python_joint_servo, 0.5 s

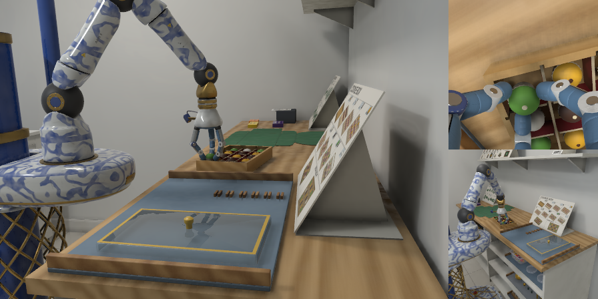R joints -12 27 16 114 -12 40 3, 436 179 50, 1 0 -100, 84 54 0, 29, tips 0 -21 146, 19 12 146, -20 11 147. Torso joints 505. Base. Camera 729 -1019 307, -20 96 -19, 98 19 -4
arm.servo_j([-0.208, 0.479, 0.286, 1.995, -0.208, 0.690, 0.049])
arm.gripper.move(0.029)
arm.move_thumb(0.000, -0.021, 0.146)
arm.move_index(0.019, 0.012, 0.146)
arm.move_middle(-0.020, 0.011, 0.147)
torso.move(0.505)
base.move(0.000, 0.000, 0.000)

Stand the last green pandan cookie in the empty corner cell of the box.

arm.servo_j([-0.207, 0.474, 0.287, 2.000, -0.207, 0.689, 0.048])
arm.gripper.move(0.015)
arm.move_index(0.017, 0.010, 0.145)
arm.move_middle(-0.017, 0.010, 0.146)
